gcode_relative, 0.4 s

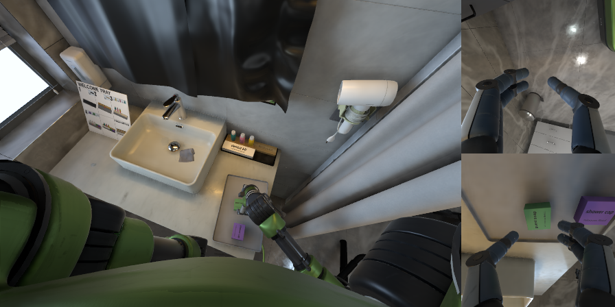R 303 -26 887, 3 24 -97, -100 0 -3, 63, tips 0 -41 145, 12 39 147, -12 39 146. L 47 479 743, 0 34 -94, -51 -81 -30, 30, tips 0 24 145, 12 -23 146, -12 -23 146. Base. Camera 96 6 1692, 49 5 -87, 9 -100 0

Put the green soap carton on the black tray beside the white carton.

T1 G91 G1 X-0.3 Y4.9 Z-42.2
T2 G91 G1 X0.0 Y0.0 Z0.0 A0.0 B0.0 C0.0 S29.5
